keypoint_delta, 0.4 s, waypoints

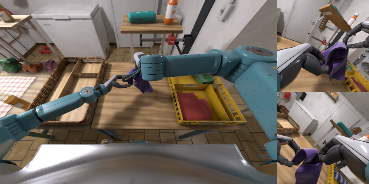R 0 340 360, -5 95 31, -16 -31 94, 0, tips 16 43 122, 20 59 124, 4 59 124. L -57 434 342, 97 25 0, 0 0 -100, 17, tips 15 -32 123, 21 -63 125, 4 -65 125. Base. Head 0 57. Camera 582, 0 84 54, 100 0 0

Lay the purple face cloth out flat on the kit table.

R500500500499498504501501496t502509496i500492497m500497499 L500500500500500505500500495t500497500i500504500m500507500 B500500500
